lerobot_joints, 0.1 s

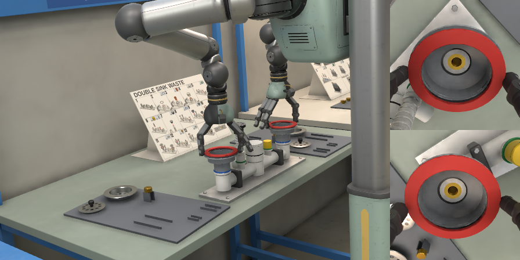R joints 83 48 -113 130 -71 -22 105, 339 -206 154, 0 0 -100, 42 91 0, 99, tips 0 -61 145, 23 91 139, 0 55 147, -23 87 140. L joints 85 33 -116 128 -69 -21 44, 335 140 150, 0 0 -100, 74 67 0, 99, tips 0 61 145, 23 -87 140, 0 -56 147, -23 -87 140. Torso joints 937. Base. Camera -706 1397 641, 65 -72 -25, -75 -65 -9
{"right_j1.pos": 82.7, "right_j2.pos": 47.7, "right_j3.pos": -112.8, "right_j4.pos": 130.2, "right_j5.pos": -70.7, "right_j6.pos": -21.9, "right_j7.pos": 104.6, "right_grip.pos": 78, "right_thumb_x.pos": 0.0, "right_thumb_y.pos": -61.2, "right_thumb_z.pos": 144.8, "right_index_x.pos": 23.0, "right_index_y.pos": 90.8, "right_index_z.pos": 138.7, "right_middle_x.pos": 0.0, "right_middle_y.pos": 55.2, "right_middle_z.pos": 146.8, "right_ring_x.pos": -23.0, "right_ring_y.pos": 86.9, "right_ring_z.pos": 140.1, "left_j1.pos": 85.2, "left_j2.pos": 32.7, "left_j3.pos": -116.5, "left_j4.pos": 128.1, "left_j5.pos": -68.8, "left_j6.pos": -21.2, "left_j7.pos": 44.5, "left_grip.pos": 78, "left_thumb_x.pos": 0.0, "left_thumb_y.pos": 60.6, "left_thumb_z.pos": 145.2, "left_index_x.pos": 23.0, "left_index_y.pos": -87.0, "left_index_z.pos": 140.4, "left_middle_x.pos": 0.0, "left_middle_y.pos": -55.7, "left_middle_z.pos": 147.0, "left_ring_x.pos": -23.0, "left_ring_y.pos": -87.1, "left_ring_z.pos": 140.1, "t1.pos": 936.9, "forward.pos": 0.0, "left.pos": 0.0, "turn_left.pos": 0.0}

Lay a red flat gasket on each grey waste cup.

{"right_j1.pos": 82.4, "right_j2.pos": 47.8, "right_j3.pos": -112.9, "right_j4.pos": 130.0, "right_j5.pos": -70.5, "right_j6.pos": -22.1, "right_j7.pos": 104.3, "right_grip.pos": 66, "right_thumb_x.pos": 0.0, "right_thumb_y.pos": -55.8, "right_thumb_z.pos": 145.5, "right_index_x.pos": 23.0, "right_index_y.pos": 91.0, "right_index_z.pos": 138.5, "right_middle_x.pos": 0.0, "right_middle_y.pos": 47.7, "right_middle_z.pos": 147.5, "right_ring_x.pos": -23.0, "right_ring_y.pos": 86.5, "right_ring_z.pos": 140.3, "left_j1.pos": 84.9, "left_j2.pos": 32.6, "left_j3.pos": -116.6, "left_j4.pos": 127.9, "left_j5.pos": -68.7, "left_j6.pos": -21.5, "left_j7.pos": 44.4, "left_grip.pos": 67, "left_thumb_x.pos": 0.0, "left_thumb_y.pos": 55.1, "left_thumb_z.pos": 146.1, "left_index_x.pos": 23.0, "left_index_y.pos": -87.5, "left_index_z.pos": 140.3, "left_middle_x.pos": 0.0, "left_middle_y.pos": -47.9, "left_middle_z.pos": 147.9, "left_ring_x.pos": -23.0, "left_ring_y.pos": -87.2, "left_ring_z.pos": 140.1, "t1.pos": 937.0, "forward.pos": 0.1, "left.pos": 0.0, "turn_left.pos": 0.0}
